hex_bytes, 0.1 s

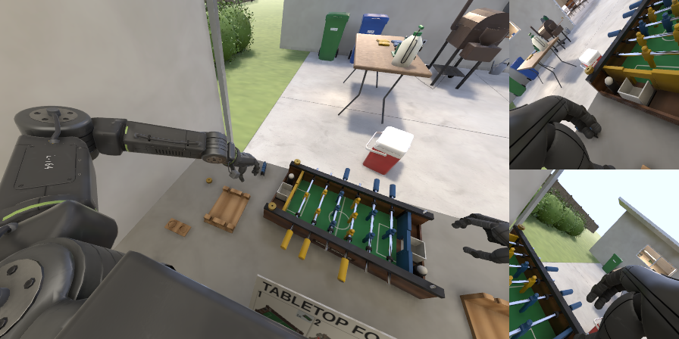R 472 386 138, 1 91 41, 2 -41 91, 38, tips 12 14 105, 20 64 105, 5 65 105, -8 34 56, -18 33 50. L -22 479 396, 1 100 -1, -78 0 -62, 40, tips 13 -13 105, 20 -65 106, 6 -66 105, -9 -34 54, -18 -33 48. Base. Camera 610, 0 75 66, 100 0 0

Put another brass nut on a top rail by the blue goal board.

80080080080080080089580080080080080080080080080080080080080080080069E7A38448008016BF802800800800800800800800800800800800800800800800800800800
